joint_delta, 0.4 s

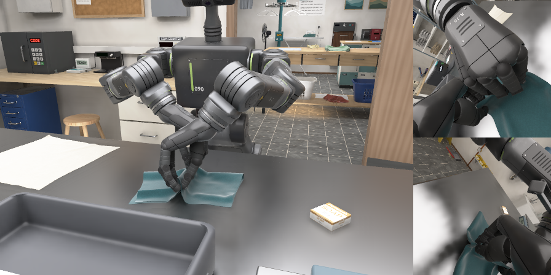R joints 93 0 -65 50 92 -71 -56, 619 110 41, 20 6 -98, -12 99 3, 0, tips 15 40 125, 22 52 126, 4 47 126, -12 47 122, -28 49 109. L joints 93 12 -51 32 86 -80 -73, 715 122 40, 21 1 -98, -11 99 -2, 0, tips 16 -43 123, 21 -58 125, 4 -54 124, -12 -51 122, -27 -53 109. Torso joints 179. Camera 1257 343 340, -90 -28 -33, -29 96 -1

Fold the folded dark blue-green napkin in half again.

R471513507518498526489501t501513496i499493497m500497498r500500500l500501500 L481501502505496514493500t500496499i499504498m500500500r500500500l500500500
